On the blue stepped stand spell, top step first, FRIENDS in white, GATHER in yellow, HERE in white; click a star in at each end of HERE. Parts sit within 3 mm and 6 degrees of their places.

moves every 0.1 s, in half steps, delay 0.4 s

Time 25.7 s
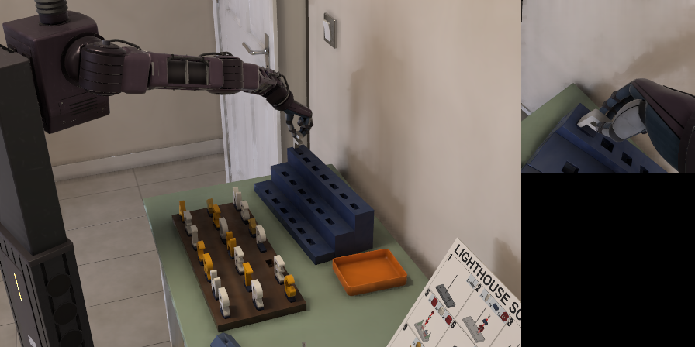C529 R516718705500600500592500538010t512526604i520549605m505549605r491536547l482535543e470646639

Rt500499500i499502500r500499503l500500503
Rl500500503
Rr500500502l500500501
Rl500500501
Rl501500501
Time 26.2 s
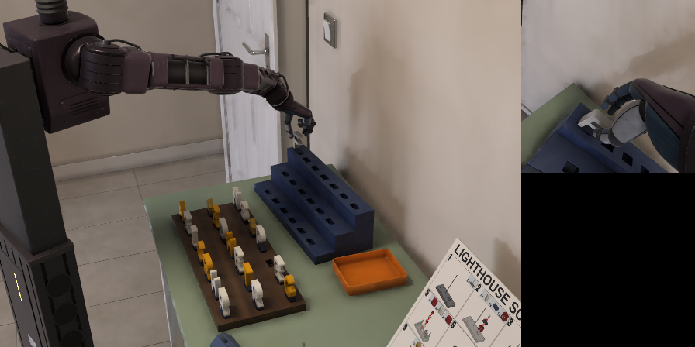C529 R516718705500600500592500538030t512518604i521560605m505560605r491535550l482534546e470646639

Rr500500502
hold
Rl500500501
Rl500499501
hold
R496498499
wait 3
R497486501
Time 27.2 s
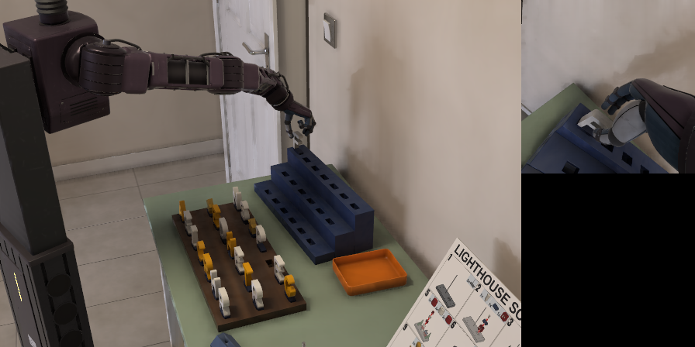C529 R516718705500600500592500538031t512517604i520561605m505561605r491534555l482533550e470646639

R496474499
R495464494
R495460488
R493464475
R491474457
